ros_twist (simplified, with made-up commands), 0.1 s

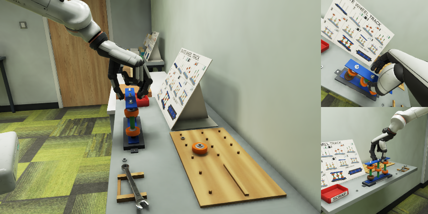R 579 -47 955, 3 -2 -100, 94 -34 4, 44, tips 21 34 177, 34 99 178, 9 99 178, -14 57 94, -31 55 85. Base. Camera 313 -785 1192, 43 83 -35, 88 -47 -2

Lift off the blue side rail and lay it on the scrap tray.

twist: {linear: {x: 0.004, y: -0.002, z: -0.007}, angular: {x: 0.00, y: 0.00, z: 0.00}}
gripper: {position: 0.044}
thumb: {thumb_x: 0.000, thumb_y: 0.000, thumb_z: 0.000}
index: {index_x: 0.000, index_y: 0.000, index_z: 0.000}
middle: {middle_x: 0.000, middle_y: 0.000, middle_z: 0.000}
ring: {ring_x: 0.000, ring_y: 0.000, ring_z: 0.000}
little: {little_x: 0.000, little_y: 0.000, little_z: 0.000}
cmd_vel: {linear: {x: 0.000, y: 0.000}, angular: {z: 0.00}}
